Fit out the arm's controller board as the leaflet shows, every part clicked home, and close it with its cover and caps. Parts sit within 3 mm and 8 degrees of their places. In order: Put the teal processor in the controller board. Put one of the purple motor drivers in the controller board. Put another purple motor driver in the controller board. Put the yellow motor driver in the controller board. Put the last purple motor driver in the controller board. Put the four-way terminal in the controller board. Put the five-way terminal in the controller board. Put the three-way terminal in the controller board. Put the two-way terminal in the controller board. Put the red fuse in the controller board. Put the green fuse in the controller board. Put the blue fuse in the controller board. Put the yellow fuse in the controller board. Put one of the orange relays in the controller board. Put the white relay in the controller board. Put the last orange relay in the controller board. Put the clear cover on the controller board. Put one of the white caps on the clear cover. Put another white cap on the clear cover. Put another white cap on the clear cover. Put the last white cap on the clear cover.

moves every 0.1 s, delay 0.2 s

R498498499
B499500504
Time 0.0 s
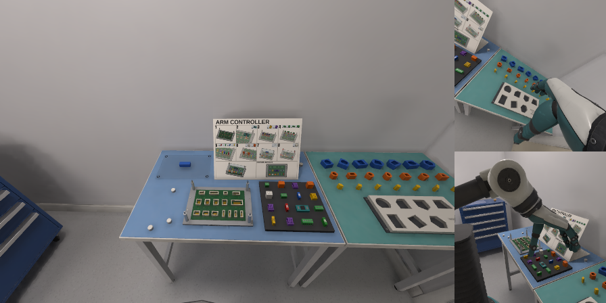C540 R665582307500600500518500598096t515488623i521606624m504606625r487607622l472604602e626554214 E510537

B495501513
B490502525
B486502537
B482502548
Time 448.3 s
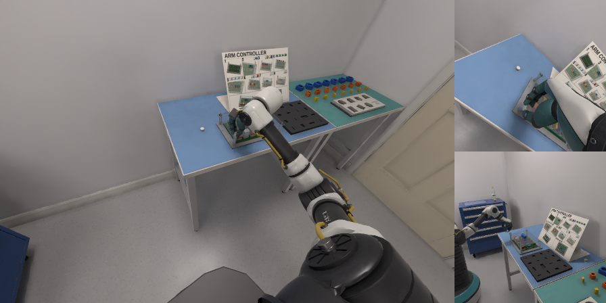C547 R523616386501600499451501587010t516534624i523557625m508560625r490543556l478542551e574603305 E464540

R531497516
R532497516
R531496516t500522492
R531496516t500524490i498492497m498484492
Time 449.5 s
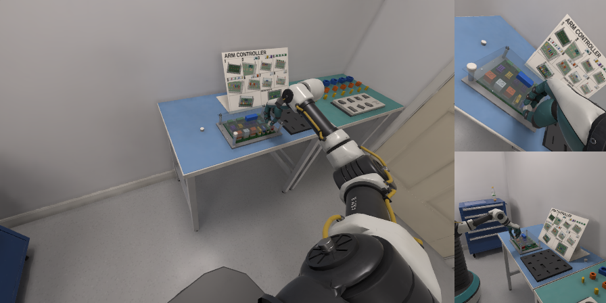C547 R561616407500600500451500587009t515535624i523557625m504559625r490543556l478542551e590582308 E464540

R525498514
R521497512
R519498510t500522491
R515500506
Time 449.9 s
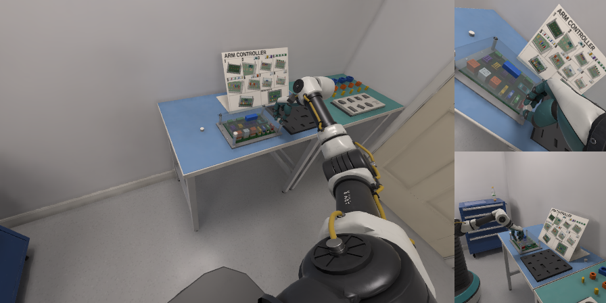C547 R573616413500600500451500587008t515535624i523556625m504559625r490543556l478542551e583581313 E464540

R510502503
R507503501
R503504500
R501504499
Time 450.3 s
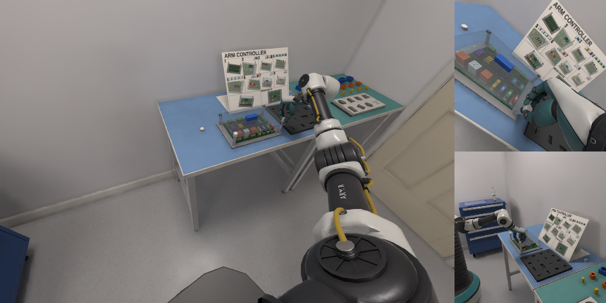C547 R578617416500600500451500587009t515535624i523556625m504559625r490543556l478542551e578580317 E464540

R500502498
hold
hold
Rt499522491m501484491
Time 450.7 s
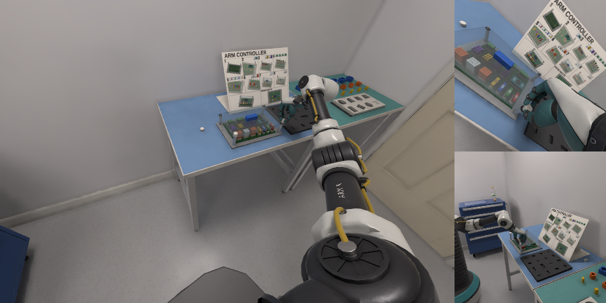C547 R579619417500600500451500587008t515535624i523556625m504559625r490543556l478542551e576580318 E464540

hold
hold
hold
R500498497
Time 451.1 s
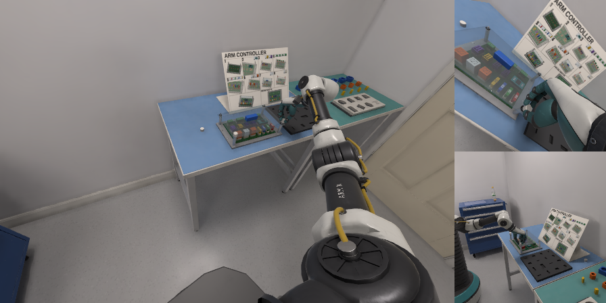C547 R579619417500600500451500587009t514534624i523556625m505560625r490543556l478542551e576580318 E464540

R500497496
R500497496
hold
hold
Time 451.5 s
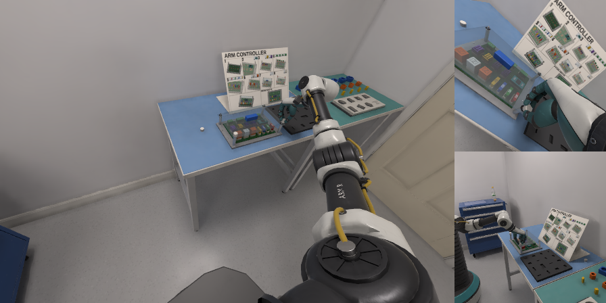C547 R579619416501600500451500587009t514534624i523556625m506560625r490543556l478542551e577580318 E464540

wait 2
R498498498
R497498498
R496498498
R497497498
R498497498
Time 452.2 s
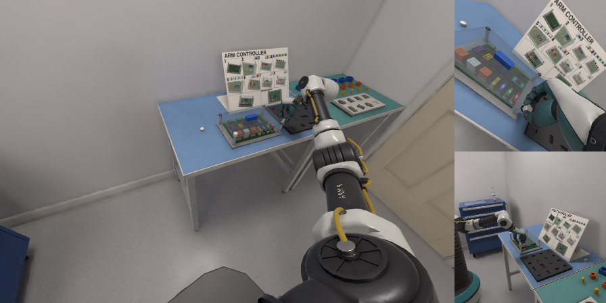C547 R579619416500600500451500587009t514534624i523556625m506560625r490543556l478542551e577580318 E464540

hold
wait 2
R500498498
hold
R500498498
